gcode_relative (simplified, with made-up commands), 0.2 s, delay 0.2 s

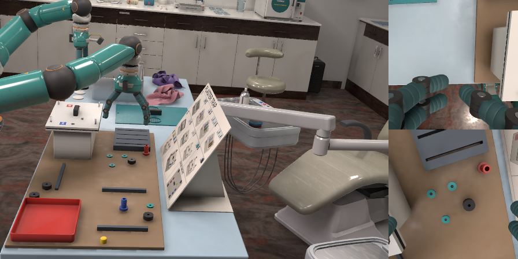R 573 52 161, 0 0 -100, 97 -24 0, 122, tips 0 -71 146, 12 69 147, -12 69 147. L 392 353 227, 0 0 -100, -7 -100 0, 11, tips 0 15 146, 12 -13 146, -12 -13 147. Base. Camera 571 -1431 720, 14 92 -37, 99 -11 10

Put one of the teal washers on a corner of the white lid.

T1 G91 G1 X-7.6 Y-12.6 Z-2.8 A0.2 B0.4 C-10.7 S91.2
T1 M100 (thumb) 0.0 4.5 0.4
T1 M100 (index) 0.0 -7.8 0.4
T1 M100 (middle) 0.0 -8.0 0.4
